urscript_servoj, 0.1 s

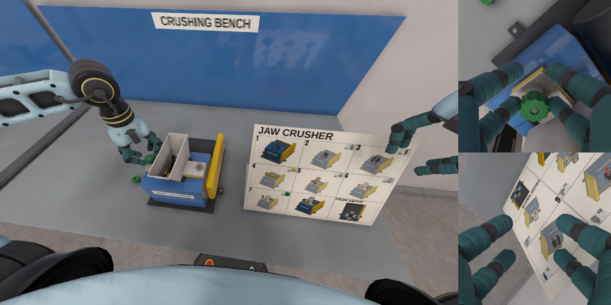R joints 144 81 -109 121 116 -115 15, 331 -332 314, 0 -1 -100, 87 49 0, 36, tips 19 -26 131, 19 26 131, -19 26 131, -19 -26 131. L joints -40 109 47 126 -75 86 6, 378 279 182, -1 0 -100, 73 -68 0, 18, tips 19 17 131, 19 -17 131, -19 -20 132, -19 20 132. Torso joints 638. Camera 127 6 550, 60 5 -80, 9 -100 0
servoj([2.5102, 1.4134, -1.8988, 2.1159, 2.0200, -2.0055, 0.2592]) # right
rq_move(172) # right
set_thumb([0.019, -0.026, 0.131]) # right
set_index([0.019, 0.026, 0.131]) # right
set_middle([-0.019, 0.026, 0.131]) # right
set_ring([-0.019, -0.026, 0.131]) # right
servoj([-0.6982, 1.9041, 0.8203, 2.1933, -1.3068, 1.4995, 0.0966]) # left
rq_move(213) # left
set_thumb([0.019, 0.017, 0.131]) # left
set_index([0.019, -0.017, 0.131]) # left
set_middle([-0.019, -0.020, 0.132]) # left
set_ring([-0.019, 0.020, 0.132]) # left
set_torso([0.638])

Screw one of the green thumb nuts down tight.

rq_move(171) # right
set_thumb([0.019, -0.026, 0.132]) # right
servoj([-0.6987, 1.9050, 0.8199, 2.1953, -1.3132, 1.4942, 0.0901]) # left
set_middle([-0.019, -0.011, 0.129]) # left
set_ring([-0.019, 0.012, 0.129]) # left
